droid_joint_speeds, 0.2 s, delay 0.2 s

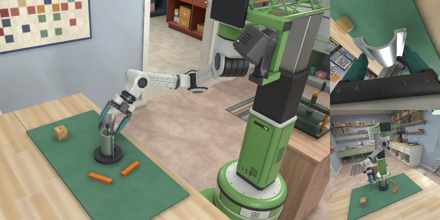R joints 121 52 -89 113 -116 64 104, 680 -307 82, 67 1 -74, -66 47 -59, 83. Torso joints 504. Base. Camera 1248 676 840, -57 -64 -51, -77 63 7

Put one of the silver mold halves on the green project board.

[-0.36, -0.15, 0.37, -0.39, -0.10, 0.23, 1.18, 0.32, 0.000, 0.000, 0.000, 0.00]
